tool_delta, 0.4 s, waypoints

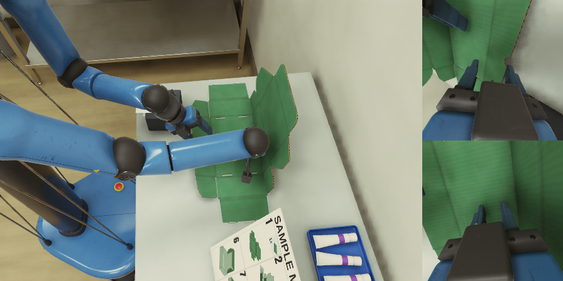R 106 928 515, -2 93 37, 100 -1 8, 35. L -35 902 569, 50 87 4, -86 50 -7, 61. Base. Camera 1827, 0 86 52, 100 0 0

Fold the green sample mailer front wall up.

R495498513501500500501 L500478491514500500499 B500500500
